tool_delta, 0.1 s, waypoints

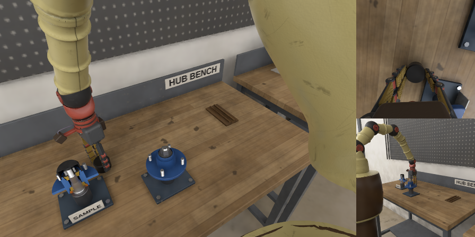R -279 563 484, 0 100 0, 72 0 -70, 55. Base. Camera 595, -1 62 79, 100 2 0

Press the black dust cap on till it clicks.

R500500500500499500489 B500500500
